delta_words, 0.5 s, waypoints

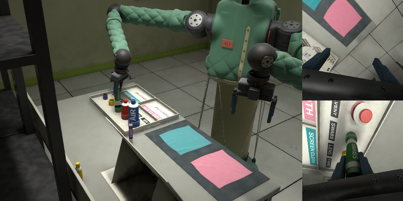R -180 731 1496, -19 98 10, -45 0 -89, 31. L 348 523 892, 0 100 0, 89 0 -46, 110. Base. Camera 871, 0 47 88, 100 -1 0

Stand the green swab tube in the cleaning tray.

R right 3 down 30 close 2 L right 0 tipaway 0 B500500500
